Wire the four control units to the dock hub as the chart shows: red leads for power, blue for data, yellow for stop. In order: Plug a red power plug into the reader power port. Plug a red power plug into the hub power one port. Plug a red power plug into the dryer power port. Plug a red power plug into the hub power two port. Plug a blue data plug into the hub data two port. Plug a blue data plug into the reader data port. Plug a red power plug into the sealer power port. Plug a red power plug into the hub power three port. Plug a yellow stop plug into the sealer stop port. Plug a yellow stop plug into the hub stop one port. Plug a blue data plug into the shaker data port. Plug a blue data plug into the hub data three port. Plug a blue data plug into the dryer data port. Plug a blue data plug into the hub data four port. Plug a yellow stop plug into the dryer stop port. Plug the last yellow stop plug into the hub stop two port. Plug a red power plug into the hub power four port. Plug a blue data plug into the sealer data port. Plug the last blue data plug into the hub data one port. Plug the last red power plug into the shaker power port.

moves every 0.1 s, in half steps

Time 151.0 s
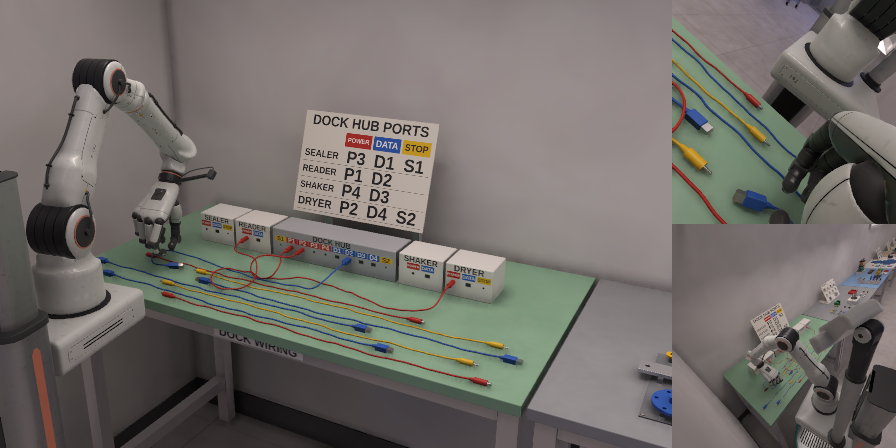C520 R380697724500600500467500406009t525545655i525589657m509562605r486557594l470555585e362571678

R502500501500496500500i500499500
R505502503503488499500t500506498i501494498m500500499r500500498l500500499
R509506508503480499500t499502500i500498500m500500501r499500500l500501500
R512510511503474499500t500504498i501496498m499500500
R514514512504474498500t501512495i502489495m500500497r500500497l501501497
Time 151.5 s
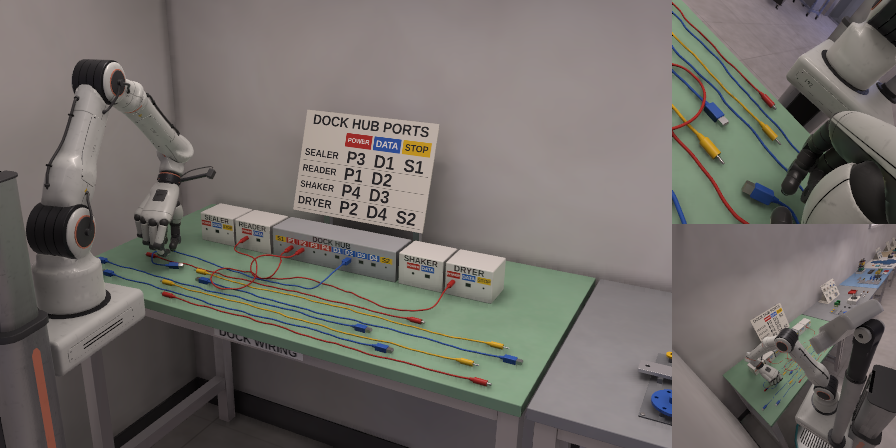C520 R382698726500600502480502402004t524548654i525586656m509561605r485557593l470556585e361571679

R512514508504478498500t500499500i500499500m500501500r501500500l501500500
R505510503503486499500t501505498i501494498m500500499r500500498l500500498
R503506499t500494503i499505503m500500503r500500502l500499502
R501502498t499497502
R501500498i499505503
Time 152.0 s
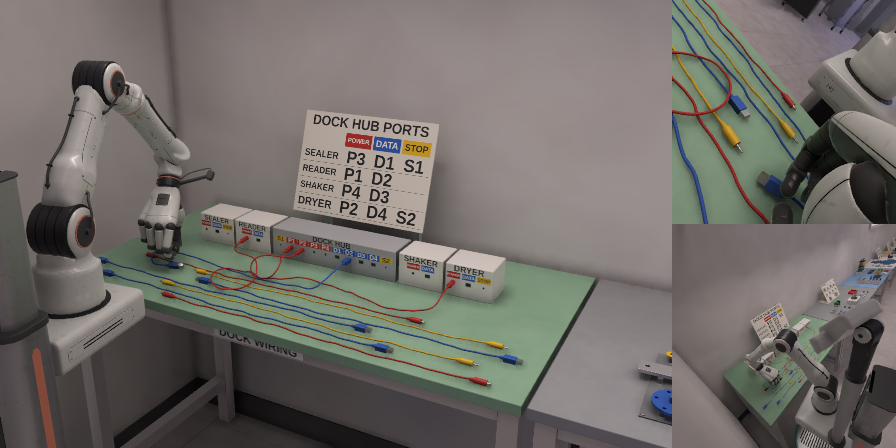C520 R383701728500600504491504400000t525552653i526581655m509561605r486557593l470555584e361572681

hold
hold
R501502496
R501508496
R500510493
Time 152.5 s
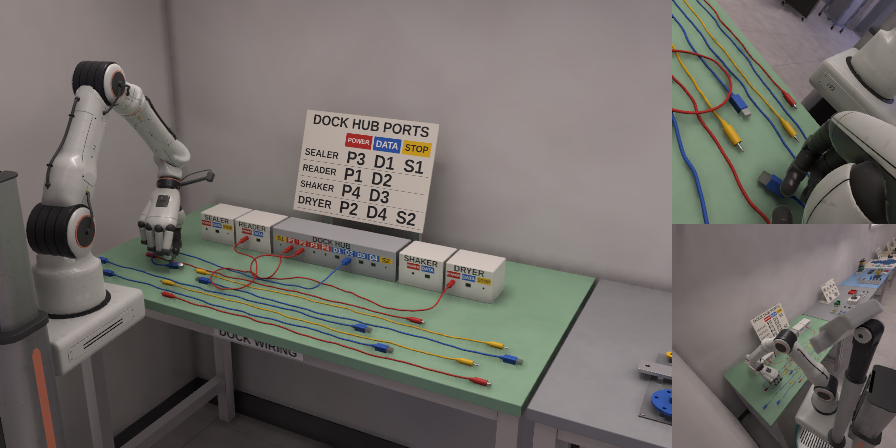C520 R383702728500600504490504401003t524549654i526585657m509562606r486557594l470555585e361572681

R499510490
R501506488
R499506487
R498506484
R500506483i499502502
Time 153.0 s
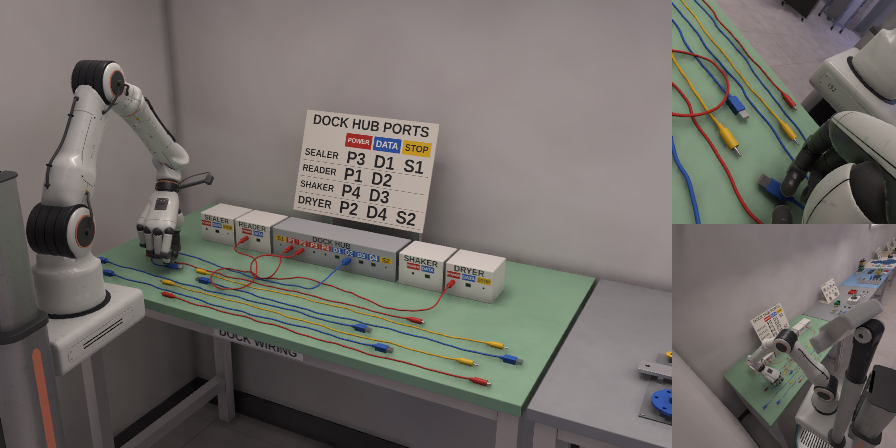C520 R383703725500600503490503401002t524549654i526584655m509562606r486557594l470555585e361572680

R500506486i499502502
R500502486
R499498487i500500499
R498498489
hold
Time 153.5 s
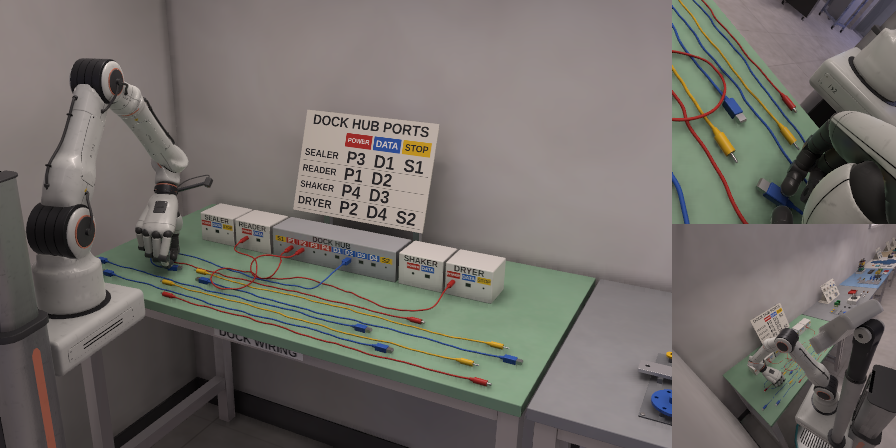C520 R383704722500600504490504401003t524549654i525584656m509562606r486557594l470555585e361570678

R501498496
Ri500500501
hold
Rt500503500i500498500
Rt501503499m500500499
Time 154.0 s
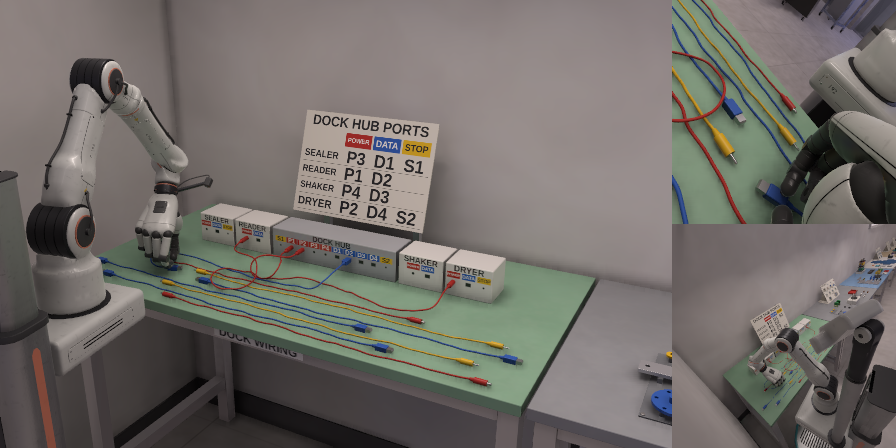C520 R383704722500600504490504401002t524550654i526584657m509562606r486557594l470555585e361570678

R499500497497500501500t502510496i502491495m500500496r500500497l500501497
R499500497493500500500t502516492i503484491m500499495r500500496l501501496
R501500498488500499500t502517492i503483491m500500495r500500496
R500500500479500503500t501511496i502490496m500500495r500500496l501501496
R499502502471500504500t499493504i499507505m500500503r500500503l500500503
